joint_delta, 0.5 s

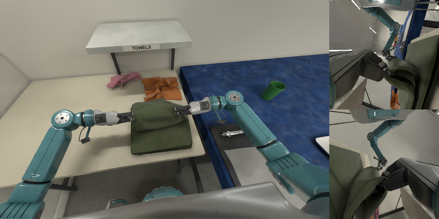R joints 22 32 -16 98 111 -69 -109, 453 -118 127, 42 67 -61, -39 74 55, 0, tips 17 42 123, 21 56 125, 5 56 125. L joints 19 27 -13 101 104 -69 -105, 450 97 127, 44 -66 -61, 37 75 -55, 0, tips 17 -42 123, 21 -54 125, 4 -49 123. Torso joints 308. Base. Head -8 52. Camera 142 -10 556, 61 -8 -79, -14 -99 0

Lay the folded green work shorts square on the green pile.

R424512516546495515470500t504534481i498474487m500487493 L425507510546489520475500t504465480i497525487m501508495 B500500500
